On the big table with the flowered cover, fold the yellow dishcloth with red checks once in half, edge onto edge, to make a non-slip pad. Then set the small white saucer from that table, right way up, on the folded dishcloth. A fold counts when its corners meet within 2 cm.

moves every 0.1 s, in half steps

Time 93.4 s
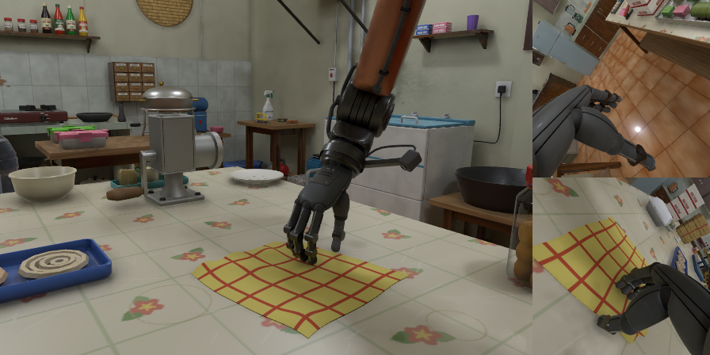C513 R519555389499600500429499429045t512510604i517568605m503568605r489568602e552444377 L485498192500600500582500557081t513510603i518411604m503411605r489410602e574423229

Ri500495500m500495500r500495500
R501506501m500495500r500495500
Rt500504500i500495500m500495500r500495500
Rt500505500i500495500m500495500r500495500
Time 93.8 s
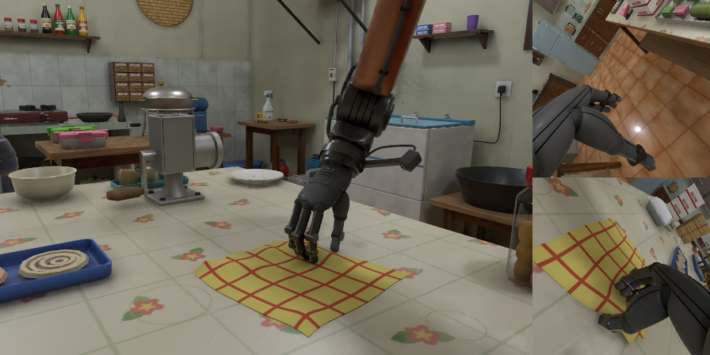C513 R519555389500600500429499429039t512513605i517565605m503564605r489562602e552444377 L485498193500600500582500557081t513510603i518411604m503411605r489410602e574423229

Ri500495500m500495500r500495500
Rt500505500i500495500m500495500r500495500
Rt500505500i500495500m500495500r500495500
Rt500506500i500495500m500495500r500495500
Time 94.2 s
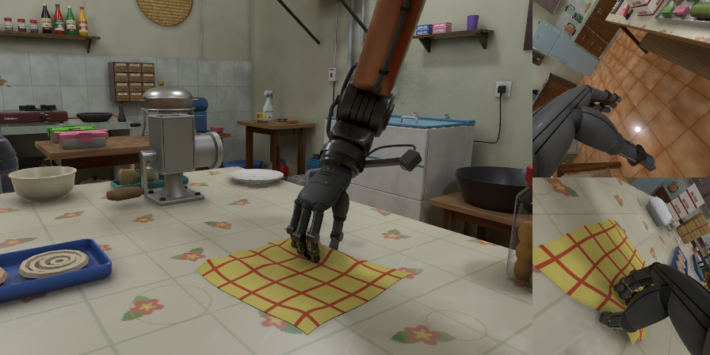C513 R519555389500600500429500429032t512516605i517561605m504559605r489556602e552444377 L485498193500600500582500557081t513510603i518411604m503411605r489410602e574423229

Rt500506500i500494500m500495500r500495500
Rt500506500i500494500m500495500r500495500
Rt500507500i500494500m500495500r500495500
Rt500507500i500494500m500495500r500496500
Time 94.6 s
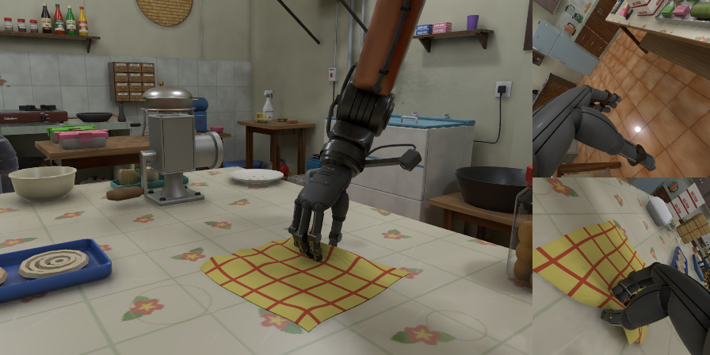C513 R519555389500600500429500429024t512519605i517556606m504554605r489550602e552443377 L485498193500600500582500557081t513510603i518411604m503411605r489410602e574423229

Rt500508499i500494500m500495500
Rt500509499i500494500m500495500
Rt500508500i501494500
Rt500506500
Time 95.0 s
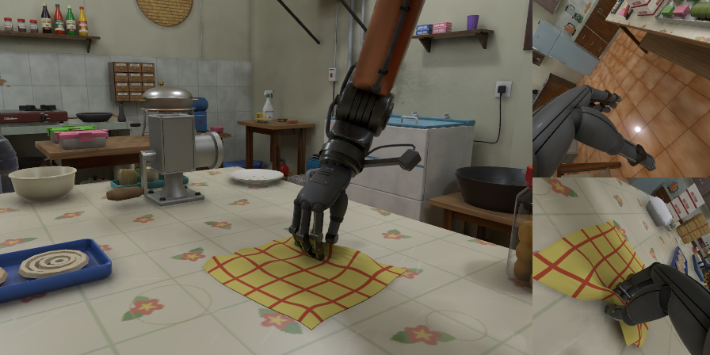C513 R519555389500600500429500429008t512528605i517549606m504548606r489547602e552443377 L485499192500600500582500557081t513510603i518411604m503411605r489410602e574423229

Rt501508498i500494498m500497499r500494500
R505504503t503521491i499486495m500492497r500492500
R503500503503500497500t503523489i499485494m500491497
R501492501509500492500t502516493i499490496m500494498
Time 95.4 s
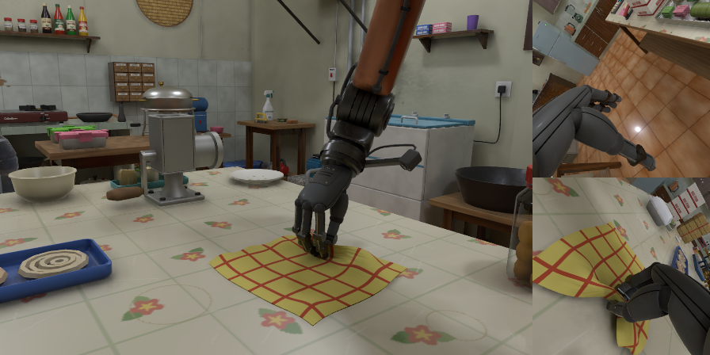C513 R519555389500600500429501429000t513533604i518544605m503545605r489541603e552443377 L485498193501600500582500557081t513510603i518411604m503411605r489410602e574423229

R499486499515500484500t501512495i499493497m500496498
R497482494527500470500t500509497i498495498m501497499r500498499e471458459
R496482493538498461500t500507498i499496499
R491480490542498460500t500505498i499497499m500498499
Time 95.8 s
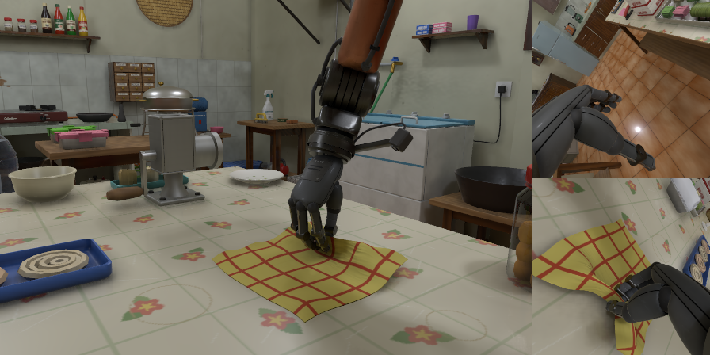C513 R519552389520596519433527431000t513532604i518545605m504544605r489539602e546435368 L485498193500600500582500557081t513510603i518411604m503411605r489410602e574423229

R488478487540500461500t500504499i500498499m500498499
R488480487534500466500t500503499
R488484489528500472500i500498500m500499500
R491486490525500474500t500502500i500498500
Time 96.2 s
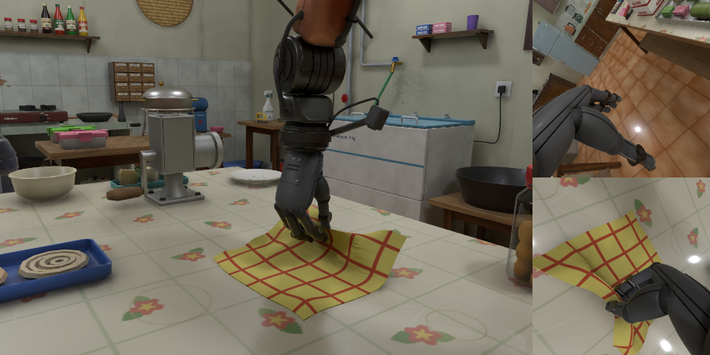C513 R518547387542580542443560443001t513531604i518545605m503544605r489539602e532430352 L485498193500600500582500557081t513510603i518411604m503411605r489410602e574423229

R488488487525500474500
R477486478527500473500
R469482471528500472500
R465486467523500477500e438540383
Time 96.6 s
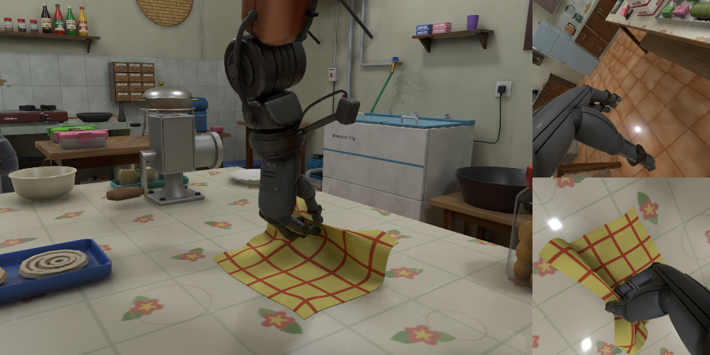C513 R514544384554564554455577454001t513531605i518545606m503544605r489539602e516435330 L485498193500600500582500557081t513510603i518411604m503411605r489410602e574423229

R461494462515498487500e458538406
R464506463500500500500e480522448
R466516466489500512500e495506488
R470526470479500522500e506494524
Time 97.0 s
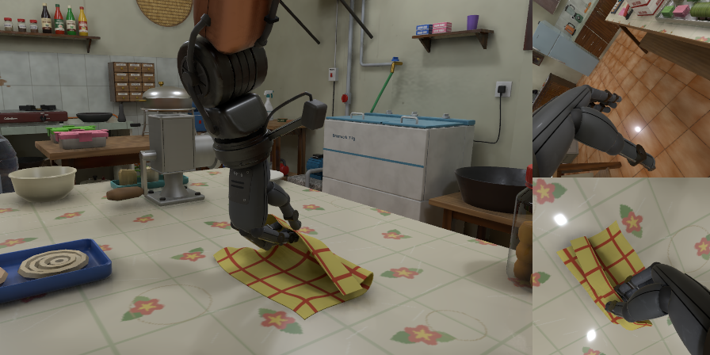C513 R506544375557559557458581458001t513531605i518545606m503544605r489539602e511440317 L485498193501600500582500557081t513510603i518411604m503411605r489410602e574423229

R476534473473500527500e513490547
R483532481475500526500e517490558
R488524487480500520500
R492512494488500511500
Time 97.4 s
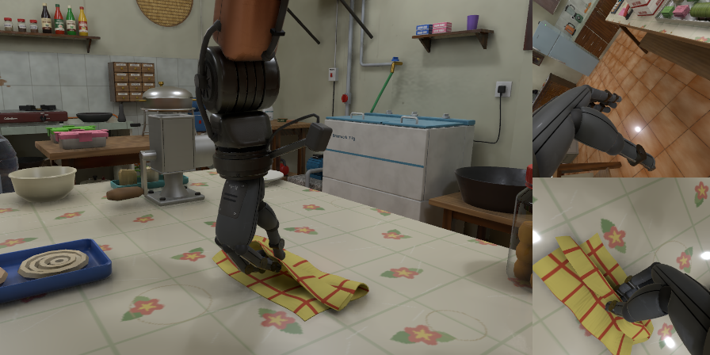C513 R501552370545577546446564446001t513531605i518545606m503544605r489539602e514438328 L485498193501600500582500557081t513510603i518411604m503411605r489410602e574423229

hold
R499500499499500501500
hold
hold
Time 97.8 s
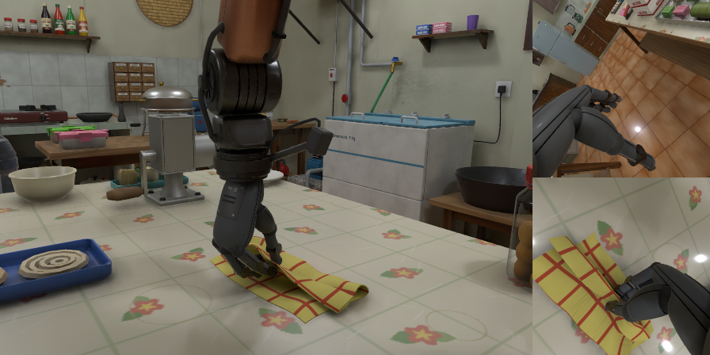C513 R500552370543579544444562444001t513531605i518545606m503544605r489539602e514438329 L485498193501600500582500557081t513510603i518411604m503411605r489410602e574423229

hold
R503498503491502511500
R505496506480502520500
R508494512473504530500
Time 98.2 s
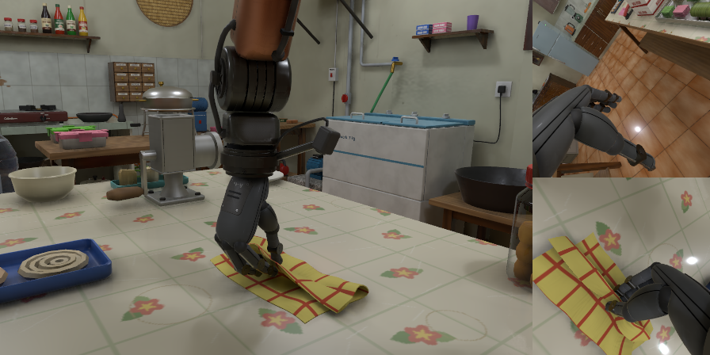C513 R501552370538584538440554441001t513531605i518545606m503544605r489539602e518436336 L485499193501600500582499557081t513510603i518411604m503411605r489410602e574423229

R508494512467506538500
R506494513464506541500
R505494514464506541500
R506496516464506540500
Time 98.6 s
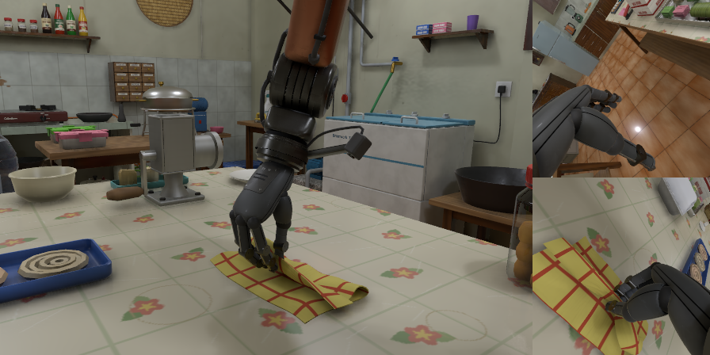C513 R501551372516597517428523435001t513531605i518545606m503544605r489539602e529435354 L485498193501600500582500557081t513510603i518411604m503411605r489410602e574423229

R508498515464506540500
R508498515464506540500
R508498515465506539500
R506498513471506534500
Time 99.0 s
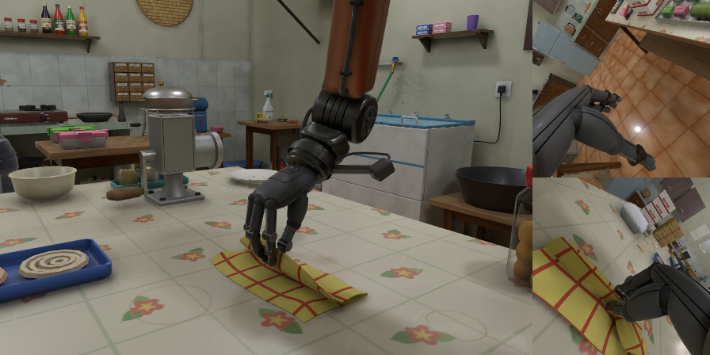C513 R502551375483598487425479438001t513531605i518545606m503544605r489539602e535444367 L485498193501600500582500557081t513510603i518411604m503411605r489410602e574423229

R505500509477504526500
R503500503486502515500
hold
hold
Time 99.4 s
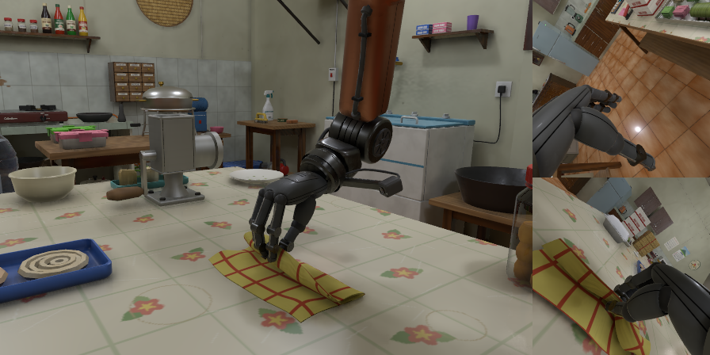C513 R502551376471593477427463443001t513531605i518545606m503544605r489539602e537450372 L485498193501600500582500557081t513510603i518411604m503411605r489410602e574423229

R501500499500500500500
hold
hold
hold
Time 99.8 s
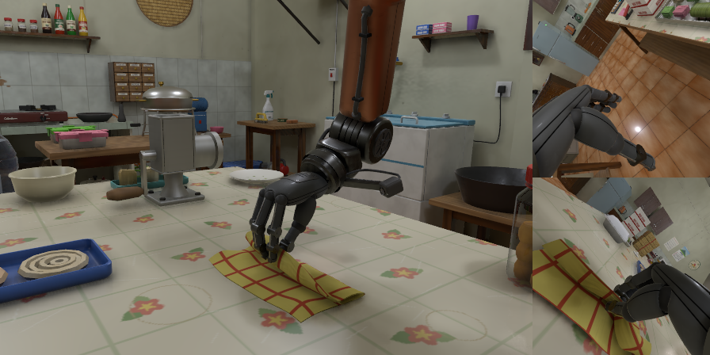C513 R502551375470593477427463443001t513531605i518545606m503544605r489539602e537450372 L485498193501600500582500557081t513510603i518411604m503411605r489410602e574423229

hold
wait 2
R500498500t500498500i500503500m500504500r499506501
R500498500499500501500t500491500i500511500m500512500r499513501
R500498500t500486500i500517500m500513500r500522501
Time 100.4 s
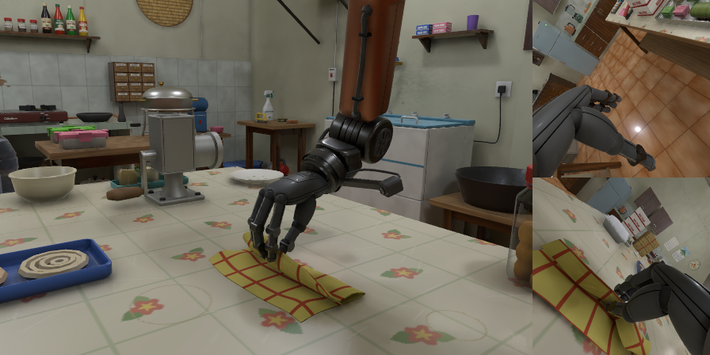C513 R502551375470593477427462443004t513530605i518546606m503546605r489541602e537450372 L485498193501600500582500557081t513510603i518411604m503411605r489410602e574423229

R500498500499500501500m500514500r501515500
R500496500m500509500
R500498500499500501500r501506499
R500498500
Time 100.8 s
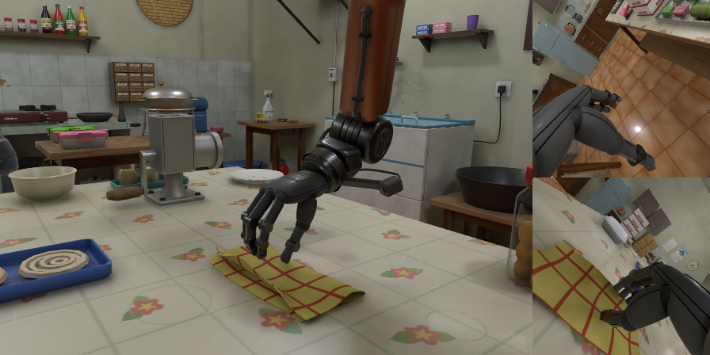C513 R502550375470592476428461443032t513517605i518562606m503561605r489559603e537450372 L485498193501600500582500557081t513510603i518411604m503411605r489410602e574423229

hold
R500498500500500503500
hold
R503498500499500501500
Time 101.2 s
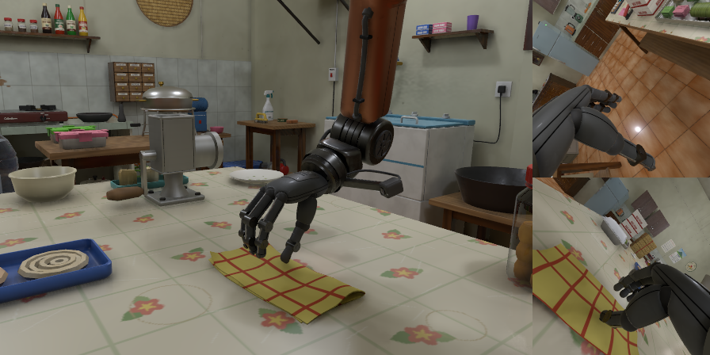C513 R502550375468592475428460443033t513517605i518562606m503562605r490563602e538451372 L485498193501600500582500557081t513510603i518411604m503411605r489410602e574423229

hold
R500498500
hold
hold
R497484500506512492500
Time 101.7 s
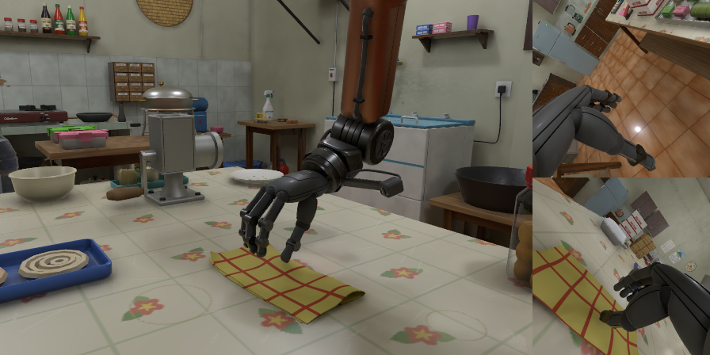C513 R502550376469592476427460444033t513517605i518562606m503562605r490563602e538451372 L485498193501600500582500557081t513510603i518411604m503411605r489410602e574423229

R496470498511524482500
R496462501513536475500
R495464507512544471500
R498474513510550469500
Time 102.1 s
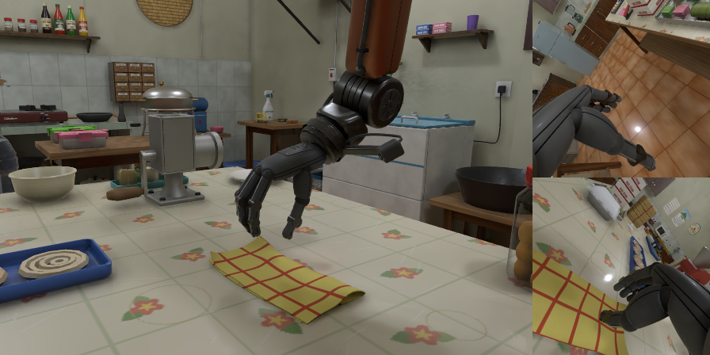C513 R501542377482598491408480465033t513517605i518562606m503562605r490563602e539436364 L485498193501600500582500557081t513510603i518411604m503411605r489410602e574423229

R501484513506554471500
R499488514506556471500
R499490517504554472500
R501492516504548478500
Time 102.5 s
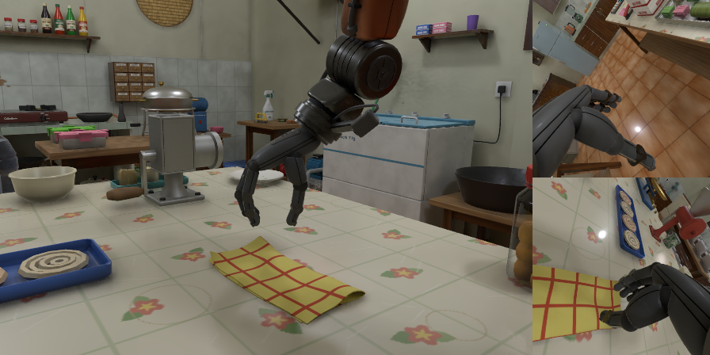C513 R501540381501600498400501505033t513517605i518562606m503562605r490563602e540426355 L485498193501600500582500557081t513510603i518411604m503411605r489410602e574423229

R501496510502536482500
R500498506503520489500
R500498503502506496500
hold
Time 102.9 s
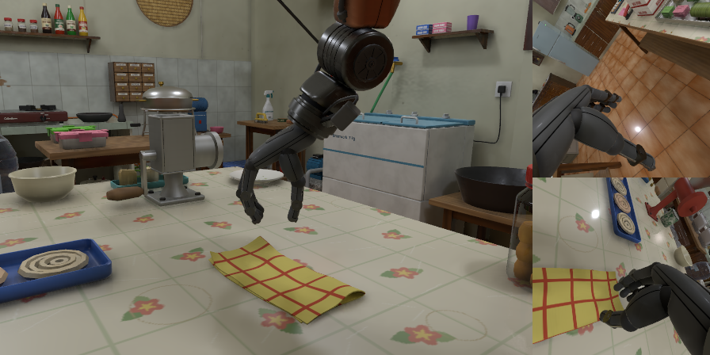C513 R502540382507600499402507518033t513517605i518562606m503562605r490563602e541424352 L485499193501600500582500557081t513510603i518411604m503411605r489410602e574423229

hold
R501490528493512504500t500496500i500504500m500504500r500504500
R504482561485526508500t500484500i500516500m500516500r500515500
R509474588478538512500t500473498i500524499m500524500r500521501
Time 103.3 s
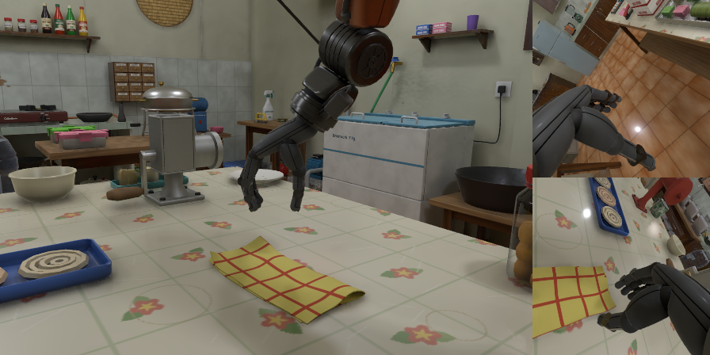C513 R502537390503600491405505530052t513508605i518572606m503572606r490572602e542424354 L485498193501600500582500557081t513510603i518411604m503411605r489410602e574423229

R510470604475546514500m500522500r500519500
R509466612474550516500i500511498
R508468611474550516500i500505499r500507499
R507470612475552520500
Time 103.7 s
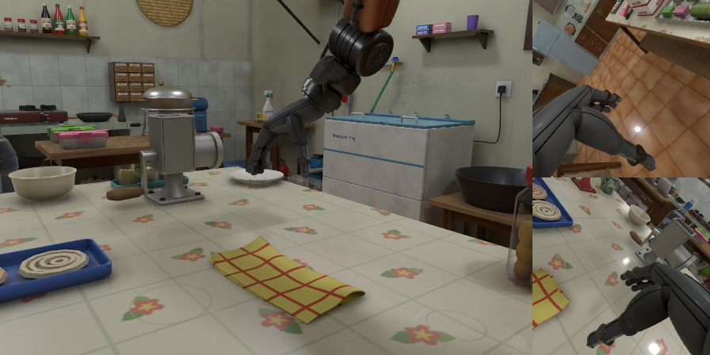C513 R504530413485595474421504561081t513490603i518589604m503589606r490588602e543429361 L485498193501600500582500557081t513510603i518411604m503411605r489410602e574423229

R504472612479554524500
R502474611480554526500e515538540
R501476609481554527500
R497478610484554530500
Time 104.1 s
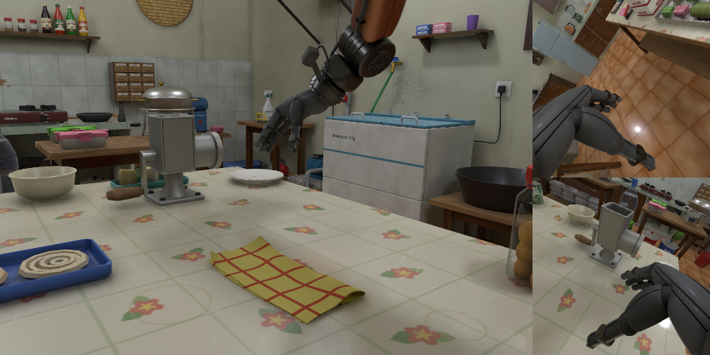C513 R503524437456585472450503587081t513489603i518589604m503589606r490590602e546438370 L485498193500600500582500557081t513510603i518411604m503411605r489410602e574423229

R490482608488554532500
R487486608492556534500
R484488605494556535500
R480490607498556537500
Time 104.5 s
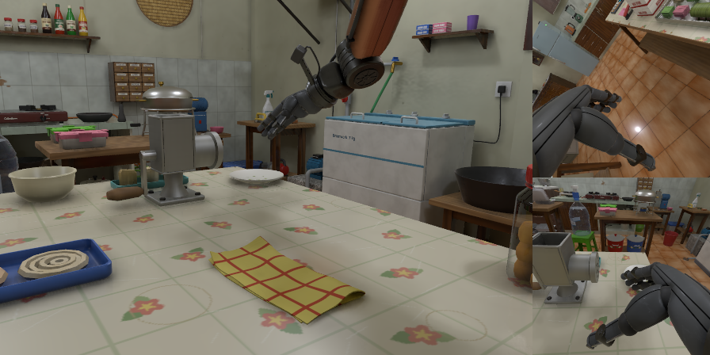C513 R499520461428569490488501599081t513489603i518589604m503589606r490590602e547449377 L485498193500600500582500557081t513510603i518411604m503411605r489410602e574423229

R474494606502558536500
R470496605507558534500
R469498600508556533500
R473500583507548529500
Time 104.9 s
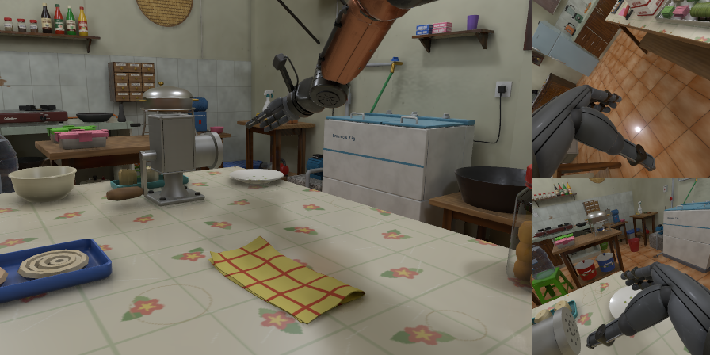C513 R493519482416550521524499597081t513489603i518589604m503589606r490590602e545465381 L485498193501600500582500557081t513510603i518411604m503411605r489410602e574423229

R477502564506538522500
R485500535504520513500
R494500511501508504500
hold
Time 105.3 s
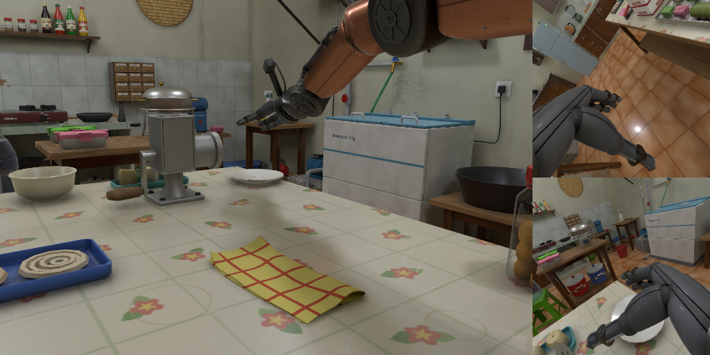C513 R490518491416541537540500591081t513489603i518589604m503589606r490590602e545478383 L485498193500600500582500557081t513510603i518411604m503411605r489410602e574423229

hold
hold
R500500500
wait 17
R500504500 L500506500
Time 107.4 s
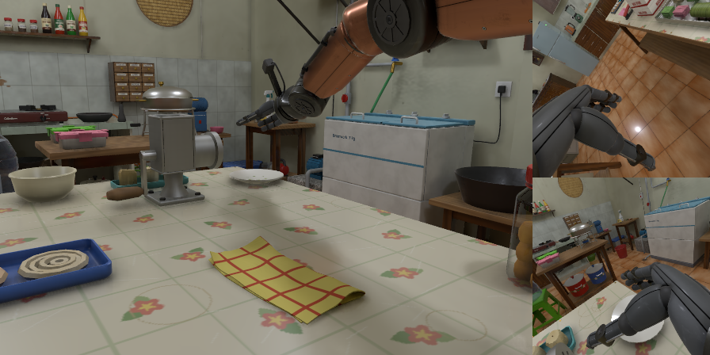C513 R490518491417541537541500591081t513489603i518589604m503589606r490590602e544478382 L485498193501600500582500557081t513510603i518411604m503411605r489410602e574423229

R500518500e500520500 L500518500e500518500
R500536500e500536500 L501534499e500534500
R500550500e500548500 L501548499e500544500
R500550500e500552500 L500550500e497544500
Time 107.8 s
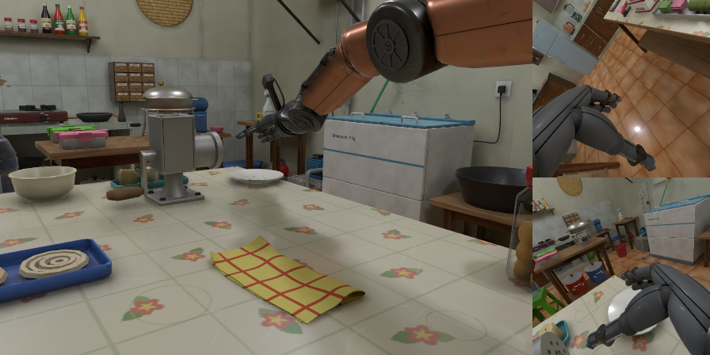C513 R490527491417541537541500591081t513489603i518589604m503589606r490590602e544485382 L485507193500600500582500557081t513510603i518411604m503411605r489410602e573429229

R500544500e500546500 L501546501e499542501
R500538500e500540500 L501540501e500540500
R501536499e500538500 L500538500e500540500
R501536499e500536500 L501536499e500540500
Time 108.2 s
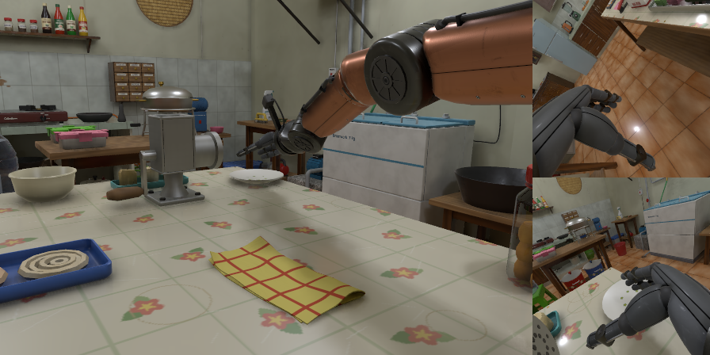C513 R490536491417541537541500591081t513489603i518589604m503589606r490590602e544495382 L485516193500600500582500557081t513510603i518411604m503411605r489410602e573438229

R500534500e500538500 L501536499e501540501
R500530500e500532500 L500528500e504538499
R500514500e500516500 L500514500
L500502500
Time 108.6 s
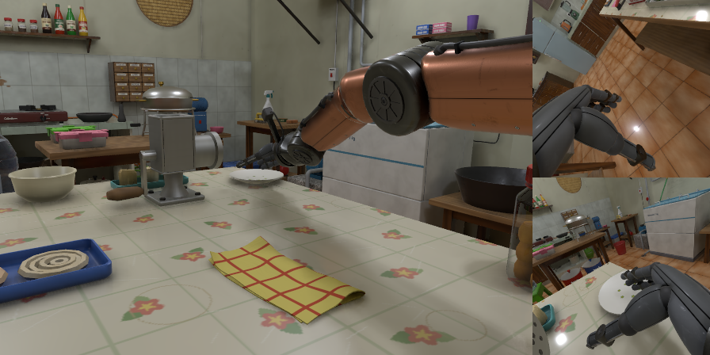C513 R490541491417541537541500591081t513489603i518589604m503589606r490590602e544501382 L485521193501600500582499557081t513510603i518411604m503411605r489410602e574446229

hold
hold
hold
hold
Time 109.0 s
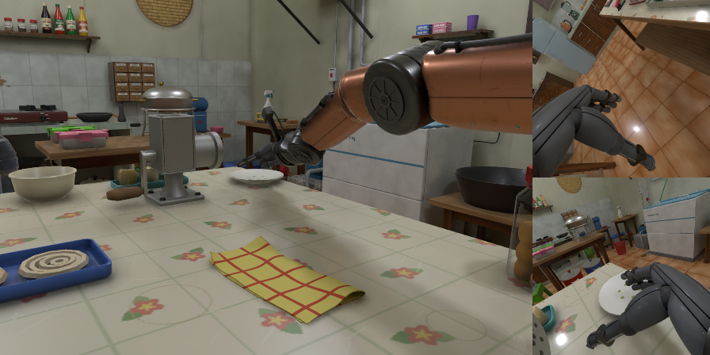C513 R490541491417541537541500591081t513489603i518589604m503589606r490590602e544501382 L485521193501600500582500557081t513510603i518411604m503411605r489410602e574445229

L501500499
hold
hold
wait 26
R501510501501500501500
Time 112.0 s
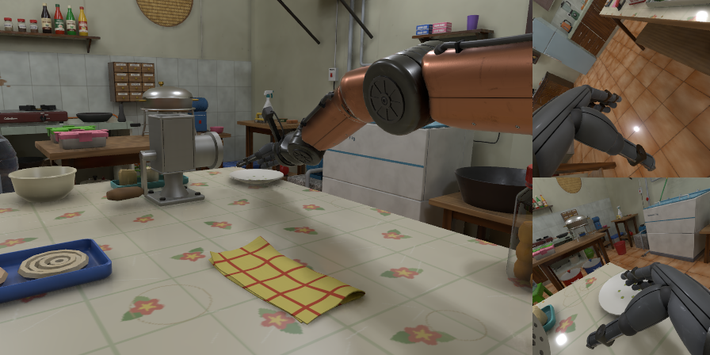C513 R490541491416541537541500591081t513489603i518589604m503589606r490590602e544501382 L485521193501600500582500557081t513510603i518411604m503411605r489410602e574445229

R501524504501500504500
R501532504501500504500
R503530503503502503500
R501524501
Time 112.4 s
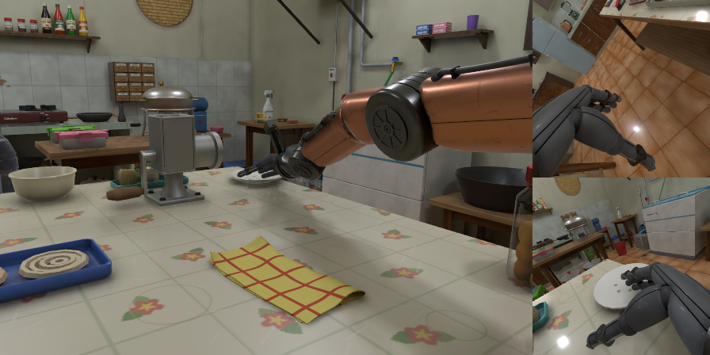C513 R490548492416538538541500591081t513489603i518589604m503589606r490590602e545509383 L485521193501600500582500557081t513510603i518411604m503411605r489410602e574445229

R500520500501500501500
R501516501
R500514500
hold
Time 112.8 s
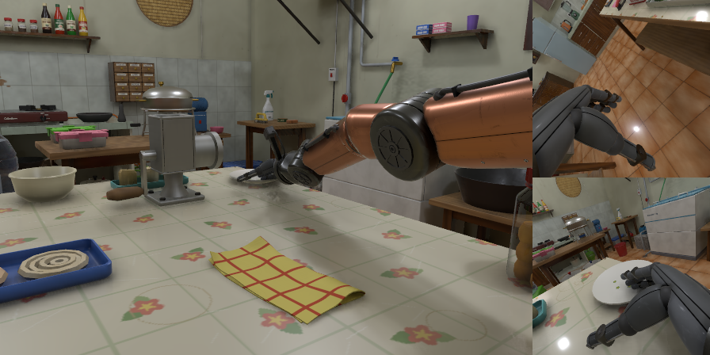C513 R490550492415537539541499591081t513489603i518589604m503589606r492590602e547515383 L485521192500600500582500557081t513510603i518411604m503411605r489410602e574445229

hold
hold
Rr497500501
Rr496500501
hold
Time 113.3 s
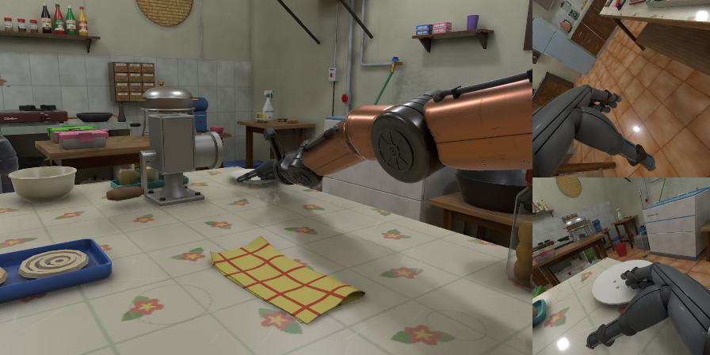C513 R490550492416537539541498591081t513489603i518589604m503589606r492590602e547516383 L485521192500600500582500557081t513510603i518411604m503411605r489410602e574445229

Rr495500500
hold
Rr495499500
Rr494499500
hold
Rr493499501
hold
hold
Rr493498501
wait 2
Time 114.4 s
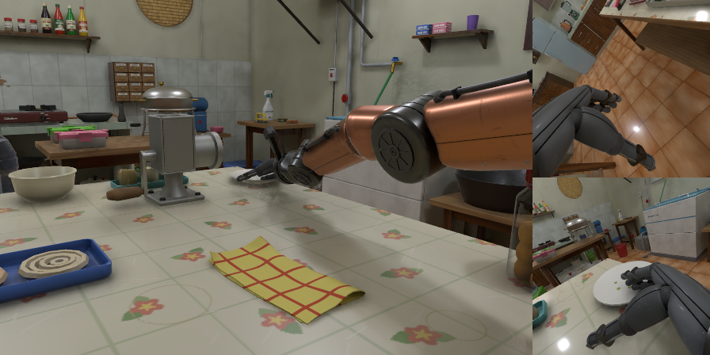C513 R490549492415537539541498591081t513489603i518589604m503589606r490590602e548516383 L485521192500600500582500557081t513510603i518411604m503411605r489410602e574445229

hold
hold
hold
Rr493498500
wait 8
Rr493497501
hold
hold
hold
hold
R502514493494500500500
R502512487
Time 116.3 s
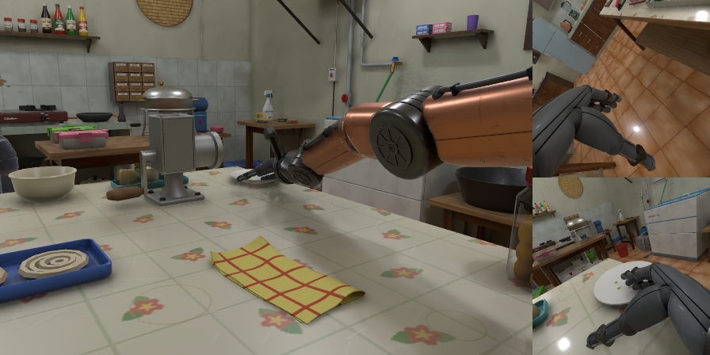C513 R490549492415537538540498592081t513489603i518589604m503589606r489591602e547515383 L485521193500600500582500557081t513510603i518411604m503411605r489410602e574445229

R509510474
R515508460r494495501
R518508449r494495502
R519508443
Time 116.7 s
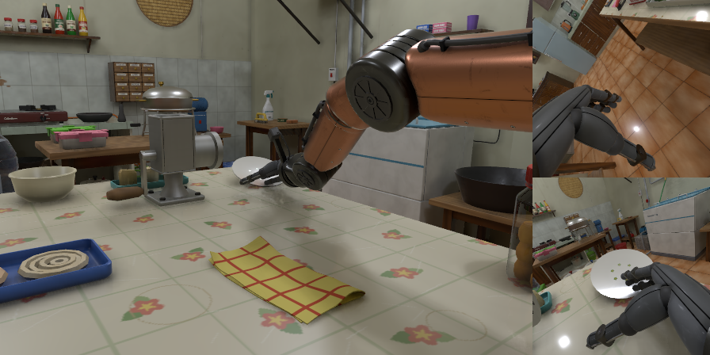C513 R493549483415537538540498591081t513489603i518589604m503589606r488590602e538499379 L485521193500600500582500557081t513510603i518411604m503411605r489410602e574445229

R519508440r496496501e462444470
R519506440e468450470
R519504440r498498500e475454472
R519504440r498500500e481458476
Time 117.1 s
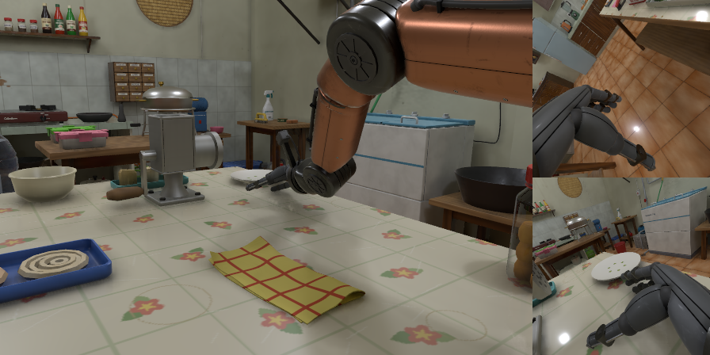C513 R497550471415537538541499591081t513489603i518589604m503589606r487588603e531488373 L485521193501600500582500557081t513510603i518411604m503411605r489410602e574445229

R518504439r499500500e486460478
R516504440r499500500e488462478
R516504440r499500500e490468480
R517502441r501500500e493468480
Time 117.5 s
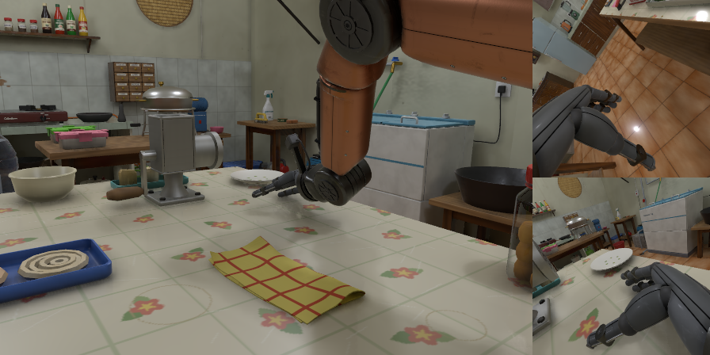C513 R500550460415537538541499591081t513489603i518589604m503589606r488589602e528480368 L485521193501600500582500557081t513510603i518411604m503411605r489410602e574445229

R519502440
R519502440
R517500441
R514500444500500500500
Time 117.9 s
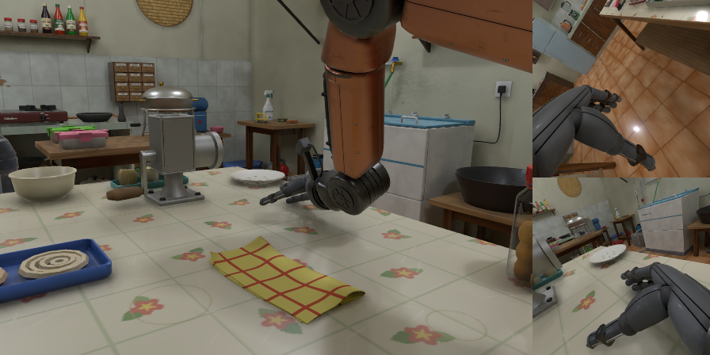C513 R504550448415537538541500591081t513489603i518589604m503589606r489590602e527474364 L485521193500600500582500557081t513510603i518411604m503411605r489410602e574445229

R514500453
R510500464
R507500481
R502500493r500501500
